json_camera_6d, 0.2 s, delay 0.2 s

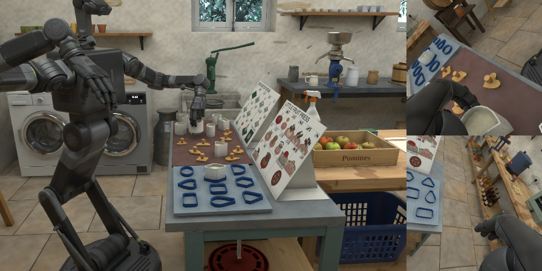R -309 -96 993, 0 95 32, 90 14 -42, 96, tips 15 -12 123, 21 106 124, 4 106 125, -13 107 122, -28 104 102. L -42 -65 1755, 0 95 32, 20 -31 93, 39, tips 15 -18 124, 24 -73 125, 6 -73 125, -10 -41 57, -21 -40 52. Base. Camera 587, 0 -95 -32
{"right": {"position": [-0.309, -0.096, 0.993], "rotation": [0.442, -0.282, 0.851, 0.897, 0.142, -0.419], "gripper": 0.096, "thumb": [0.015, -0.012, 0.123], "index": [0.021, 0.106, 0.124], "middle": [0.004, 0.106, 0.125], "ring": [-0.013, 0.107, 0.122], "little": [-0.028, 0.104, 0.102]}, "left": {"position": [-0.042, -0.065, 1.755], "rotation": [-0.979, -0.061, 0.193, 0.202, -0.311, 0.929], "gripper": 0.039, "thumb": [0.015, -0.018, 0.124], "index": [0.024, -0.073, 0.125], "middle": [0.006, -0.073, 0.125], "ring": [-0.010, -0.041, 0.057], "little": [-0.021, -0.040, 0.052]}, "base": [0.000, 0.000, 0.000]}

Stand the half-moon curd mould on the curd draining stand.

{"right": {"position": [-0.309, -0.096, 0.993], "rotation": [0.442, -0.283, 0.851, 0.897, 0.143, -0.419], "gripper": 0.096, "thumb": [0.015, -0.012, 0.123], "index": [0.021, 0.106, 0.124], "middle": [0.004, 0.106, 0.125], "ring": [-0.013, 0.107, 0.122], "little": [-0.028, 0.104, 0.102]}, "left": {"position": [-0.042, -0.095, 1.745], "rotation": [-0.979, -0.064, 0.192, 0.203, -0.310, 0.929], "gripper": 0.025, "thumb": [0.017, -0.038, 0.120], "index": [0.023, -0.063, 0.123], "middle": [0.006, -0.063, 0.122], "ring": [-0.011, -0.042, 0.057], "little": [-0.021, -0.041, 0.052]}, "base": [0.000, 0.000, 0.000]}
